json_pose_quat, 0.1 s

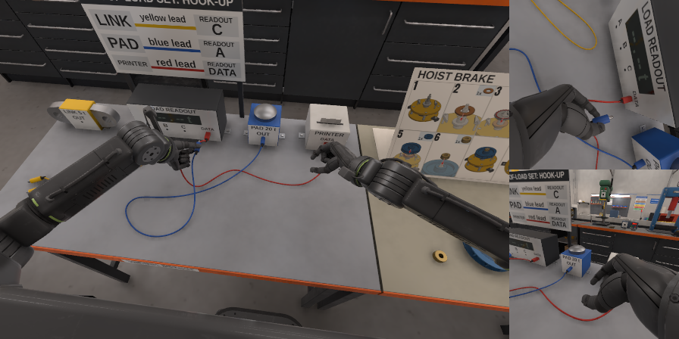R 500 -102 987, 13 62 -77, 99 1 17, 12, tips 13 22 104, 13 56 105, 5 36 62, -9 34 55, -18 32 50. L 536 221 954, 62 -63 -46, 1 -58 81, 3, tips 12 -27 105, 14 -49 105, 6 -37 56, -8 -35 49, -18 -35 45. Base. Head 7 56. Camera 123 1 1487, 56 7 -83, 12 -99 -1
{"right": {"position": [0.500, -0.102, 0.987], "rotation": [0.178, -0.642, -0.688, -0.288], "gripper": 0.012, "thumb": [0.013, 0.022, 0.104], "index": [0.013, 0.056, 0.105], "middle": [0.005, 0.036, 0.062], "ring": [-0.009, 0.034, 0.055], "little": [-0.018, 0.032, 0.050]}, "left": {"position": [0.536, 0.221, 0.954], "rotation": [0.431, 0.840, 0.153, 0.291], "gripper": 0.003, "thumb": [0.012, -0.027, 0.105], "index": [0.014, -0.049, 0.105], "middle": [0.006, -0.037, 0.056], "ring": [-0.008, -0.035, 0.049], "little": [-0.018, -0.035, 0.045]}, "base": [0.000, 0.000, 0.000], "head": [0.119, 0.970]}

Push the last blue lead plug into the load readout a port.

{"right": {"position": [0.500, -0.098, 0.987], "rotation": [0.177, -0.643, -0.688, -0.287], "middle": [0.005, 0.037, 0.062]}, "left": {"position": [0.537, 0.224, 0.952], "rotation": [0.433, 0.839, 0.154, 0.291], "gripper": 0.000, "thumb": [0.013, -0.033, 0.103], "index": [0.014, -0.043, 0.104], "middle": [0.006, -0.037, 0.055], "little": [-0.018, -0.035, 0.044]}, "base": [0.001, 0.048, 0.000]}
